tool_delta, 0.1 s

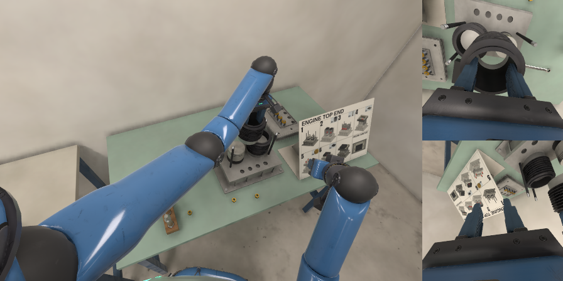R 344 553 330, 20 74 64, -95 -1 30, 40. L 159 568 541, 0 100 -1, -94 -1 -35, 53. Base. Camera 881, 0 79 62, 100 0 0

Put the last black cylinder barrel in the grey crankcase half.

R501499498500500500500 L502500505500500500519 B500500500
